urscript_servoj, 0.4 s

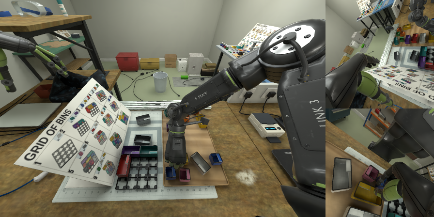R joints 120 11 -139 111 -24 57 53, 278 -73 63, 0 0 -100, -100 9 0, 1, tips 15 35 125, 16 59 126, 7 43 74, -10 40 66, -21 39 59. L joints 95 67 -43 96 108 -105 -7, 397 337 387, 0 0 -100, -69 72 0, 96, tips 15 12 123, 21 -106 124, 4 -106 125, -13 -107 122, -28 -104 102. Torso joints 469. Base. Camera 105 -1 542, 72 -3 -69, -4 -100 0
servoj([2.0885, 0.1864, -2.4317, 1.9399, -0.4266, 0.9999, 0.9300]) # right
rq_move(253) # right
set_thumb([0.015, 0.035, 0.125]) # right
set_index([0.016, 0.059, 0.126]) # right
set_middle([0.007, 0.043, 0.074]) # right
set_ring([-0.010, 0.040, 0.066]) # right
set_little([-0.021, 0.039, 0.059]) # right
servoj([1.6566, 1.1754, -0.7440, 1.6759, 1.8799, -1.8260, -0.1291]) # left
rq_move(0) # left
set_thumb([0.015, 0.012, 0.123]) # left
set_index([0.021, -0.106, 0.124]) # left
set_middle([0.004, -0.106, 0.125]) # left
set_ring([-0.013, -0.107, 0.122]) # left
set_little([-0.028, -0.104, 0.102]) # left
set_torso([0.469])
set_base([0.000, 0.000, 0.0000])

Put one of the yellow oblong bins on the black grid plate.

servoj([2.0131, 0.2044, -2.3998, 1.9260, -0.5138, 0.9961, 0.9824]) # right
rq_move(255) # right
set_index([0.015, 0.059, 0.126]) # right
set_middle([0.007, 0.044, 0.074]) # right
set_little([-0.021, 0.040, 0.059]) # right
servoj([1.6578, 1.1760, -0.7432, 1.6758, 1.8809, -1.8273, -0.1289]) # left
set_base([0.000, 0.000, 0.0001])
